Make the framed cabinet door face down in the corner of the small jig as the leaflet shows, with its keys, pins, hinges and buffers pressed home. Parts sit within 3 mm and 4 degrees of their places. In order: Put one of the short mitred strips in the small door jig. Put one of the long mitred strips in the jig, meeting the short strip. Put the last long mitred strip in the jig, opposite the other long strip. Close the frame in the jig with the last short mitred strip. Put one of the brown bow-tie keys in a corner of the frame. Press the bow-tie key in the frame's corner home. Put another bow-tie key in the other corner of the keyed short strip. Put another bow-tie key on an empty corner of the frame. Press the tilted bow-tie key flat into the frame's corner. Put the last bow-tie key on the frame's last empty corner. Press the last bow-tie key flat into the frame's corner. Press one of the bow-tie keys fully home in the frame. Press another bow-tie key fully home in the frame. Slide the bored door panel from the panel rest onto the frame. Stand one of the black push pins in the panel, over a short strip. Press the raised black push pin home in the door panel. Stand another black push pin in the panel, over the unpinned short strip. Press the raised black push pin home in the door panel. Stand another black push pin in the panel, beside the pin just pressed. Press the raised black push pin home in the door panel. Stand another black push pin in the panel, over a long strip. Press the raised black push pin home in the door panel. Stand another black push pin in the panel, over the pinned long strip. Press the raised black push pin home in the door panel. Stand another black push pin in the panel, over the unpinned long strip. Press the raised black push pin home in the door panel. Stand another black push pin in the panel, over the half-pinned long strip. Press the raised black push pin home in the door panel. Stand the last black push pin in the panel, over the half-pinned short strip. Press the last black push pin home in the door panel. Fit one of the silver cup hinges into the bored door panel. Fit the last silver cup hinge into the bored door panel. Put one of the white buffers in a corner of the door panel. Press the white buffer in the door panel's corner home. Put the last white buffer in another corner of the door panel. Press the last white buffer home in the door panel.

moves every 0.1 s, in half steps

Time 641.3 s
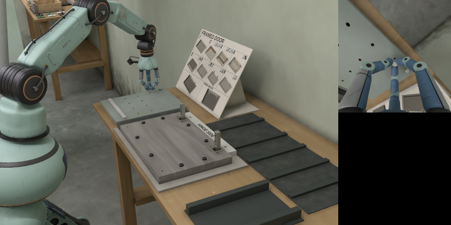C523 R467662698501600500578500562009t500487646i512506646m490506646e425561632

hold
hold
R500484500
R500468500
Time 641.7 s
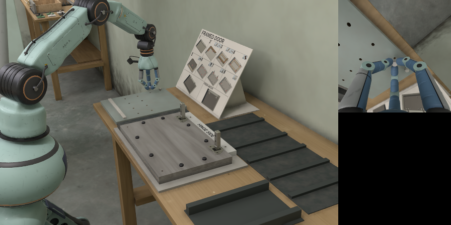C523 R467661698501600500578500562009t500487646i512506646m490506646e425560631

R499462494
R499466486
R500470467
R501476448
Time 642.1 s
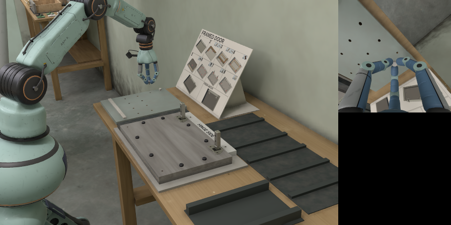C523 R467653694501600500578499562009t500487646i512506646m490506646e424554628

R501480432
R501484421
R500486419i493497496m506496497
R500486419499500502500
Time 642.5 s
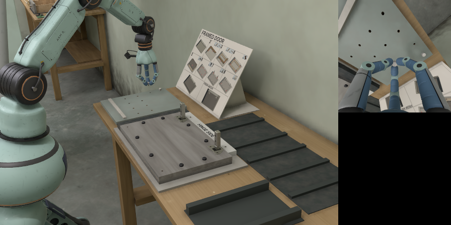C523 R467649678501600500578499562009t500487646i512506646m490506646e423542617

R501490423t500505498i492496496m507496497
R503494431t500506497i491496496m508496496
R502494435i492496496
R500494436t500504498i494497497m506497497
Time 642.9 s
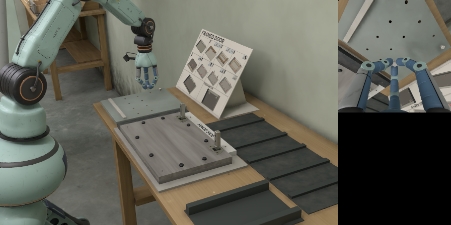C523 R468648662500600500578500562009t500488646i511506646m490505647e421535608

R502494434
R501494432
R501496430
R501496432
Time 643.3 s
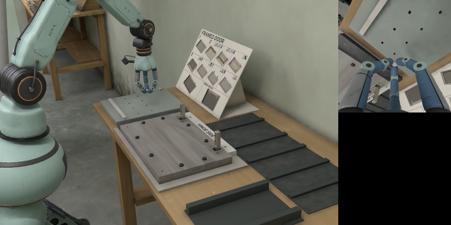C523 R468647647500600500578500562009t500487646i511506646m490505647e420529600

R502494434
R502494434
R504496433
R506498435
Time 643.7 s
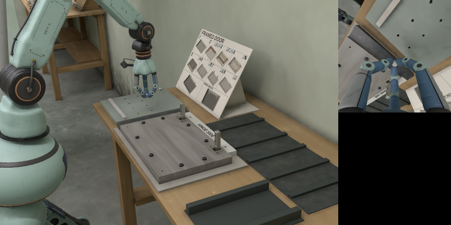C523 R468645632500600500578500562009t500487646i511506646m490505647e417525592

R506498435
R504498435
R504496433
R506496433
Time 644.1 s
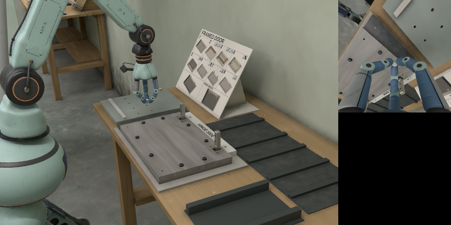C523 R469645619500600500578500562009t500487646i511506646m490505647e416522586

R506498433
R506500433
R508500434
R511498437
